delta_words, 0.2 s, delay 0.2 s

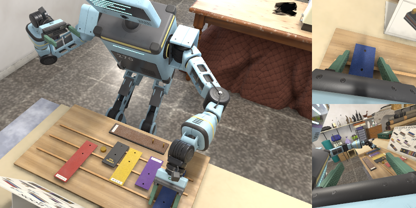R -341 643 1107, 74 7 -67, -67 4 -74, 110. L 100 937 502, -28 72 -64, -91 0 41, 74. Camera 1723, 6 67 74, 100 -8 0

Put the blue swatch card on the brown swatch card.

R tipaway 0 L right 0 close 27
